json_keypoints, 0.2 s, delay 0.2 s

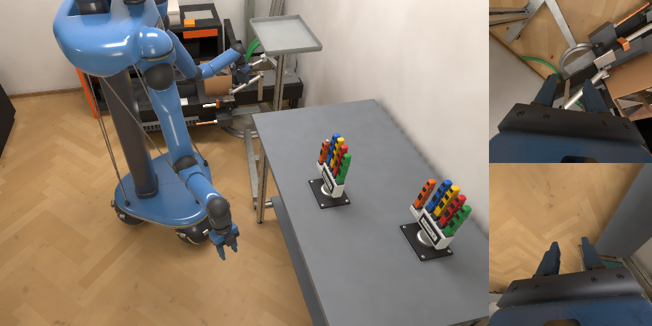R 240 -696 632, 9 -18 -98, 90 44 0, 43. L 520 489 581, 15 15 -98, -70 71 0, 50. Base. Camera 168 -1345 1770, 14 68 -72, 98 -19 1
{"right": {"points": [228.6, -674.0, 749.2, 211.8, -709.4, 631.5, 267.9, -682.0, 631.8]}, "left": {"points": [502.1, 471.3, 698.1, 495.1, 514.4, 580.9, 544.6, 464.5, 580.7]}, "base": [0.0, 0.0, 0.000]}

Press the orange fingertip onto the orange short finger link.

{"right": {"points": [230.7, -671.0, 751.6, 213.5, -706.9, 634.2, 269.6, -679.5, 634.2]}, "left": {"points": [504.1, 474.0, 694.4, 496.6, 516.6, 577.1, 546.2, 466.7, 576.9]}, "base": [59.4, 59.1, -0.083]}
